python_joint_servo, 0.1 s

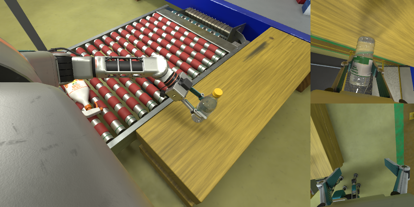R joints 126 54 -75 85 137 -133 80, 705 -426 413, 0 0 -100, 0 -100 0, 144. L joints 65 49 -50 89 117 -48 125, 693 206 135, 32 -76 -56, 93 36 3, 58. Torso joints 73. Camera 281 54 724, 39 43 -81, 74 -67 0
right.servo_j([2.198, 0.938, -1.301, 1.477, 2.398, -2.321, 1.391])
right.gripper.move(0.144)
left.servo_j([1.142, 0.850, -0.867, 1.551, 2.040, -0.838, 2.182])
left.gripper.move(0.058)
torso.move(0.073)

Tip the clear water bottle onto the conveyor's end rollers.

right.servo_j([2.196, 0.938, -1.301, 1.476, 2.397, -2.321, 1.390])
left.servo_j([1.193, 0.967, -0.907, 1.613, 2.009, -0.932, 2.281])
left.gripper.move(0.052)
